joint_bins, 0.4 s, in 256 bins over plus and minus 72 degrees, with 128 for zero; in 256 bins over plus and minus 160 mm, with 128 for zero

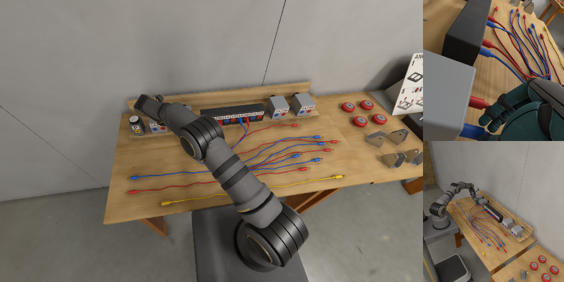R joints -31 63 6 52 -33 87 161, 536 201 911, 29 0 -96, -37 -92 -11, 8, tips 10 29 104, 20 49 106, 6 51 105. Torso joints 592. Base. Head -9 55. Camera 11 149 1553, 57 -9 -82, -15 -99 0

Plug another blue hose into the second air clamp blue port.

127 124 128 137 129 124 131 59 128 128 128 128 128 128 128 129 128 128 128 128 128 128 128
